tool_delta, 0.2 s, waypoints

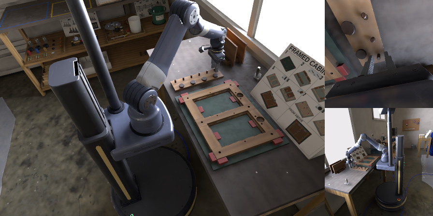R 229 810 1027, 0 100 0, -31 0 95, 32. Base. Camera 846, -8 74 67, 99 10 0

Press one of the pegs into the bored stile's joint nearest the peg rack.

R500499500500500500468 B500500500
